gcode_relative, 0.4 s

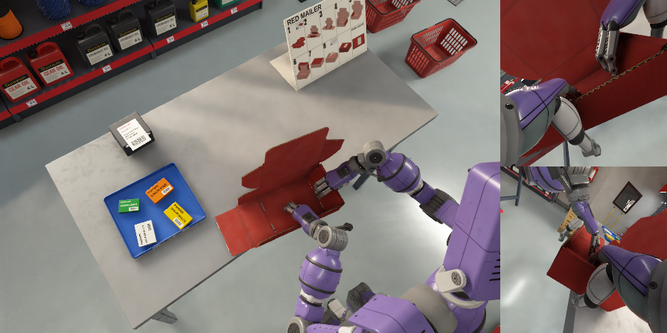R 456 -88 32, 3 14 -99, 18 97 14, 58, tips 15 15 124, 21 90 126, 4 87 125, -13 85 122. L 433 59 10, 11 0 -99, -99 5 -11, 96, tips 15 9 123, 21 -106 124, 4 -106 125, -13 -107 122. Base. Camera 266 486 1235, 32 -29 -90, -58 -81 6

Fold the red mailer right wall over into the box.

T1 G91 G1 X-0.4 Y-0.2 Z-0.2 A0.0 B0.0 C0.0 S54.0
T1 M100 (thumb) -0.7 5.1 0.1
T1 M100 (index) 0.1 5.3 -0.9
T2 G91 G1 X0.0 Y0.0 Z0.0 A0.0 B0.0 C0.0 S84.6
T2 M100 (middle) 0.3 0.9 0.9
